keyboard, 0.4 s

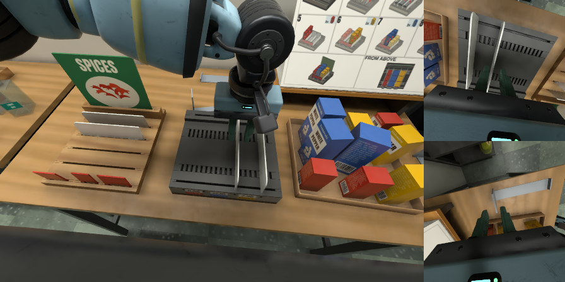R 607 321 266, 0 100 0, -10 0 -100, 26. L 61 317 242, 0 100 -1, -100 0 10, 23. Base. Camera 1273, 0 81 58, 100 0 0

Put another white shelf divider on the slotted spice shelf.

L> a38 r19 w6 i1 e5 l1 z5
